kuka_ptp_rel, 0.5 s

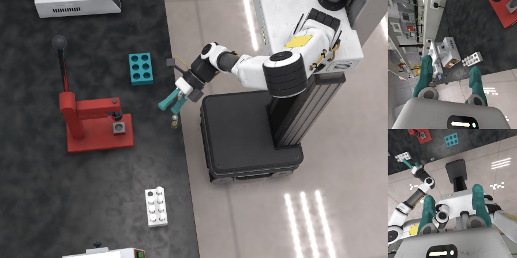R joints 20 31 85 58 146 -115 -132, 403 -4 697, 0 0 -100, 0 -100 0, 72. L joints 56 58 54 137 32 -79 42, 460 267 308, 70 51 -50, -46 -20 -86, 72. Torso joints 905. Camera 570 867 1612, -12 -37 -92, -99 14 7

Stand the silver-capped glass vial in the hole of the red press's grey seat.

R: PTP_REL {A1 0.07, A2 -0.03, A3 0.04, A4 0.06, A5 0.03, A6 0.03, A7 0.00}
L: PTP_REL {A1 3.77, A2 27.39, A3 -16.56, A4 -3.76, A5 -39.07, A6 -7.94, A7 41.60}
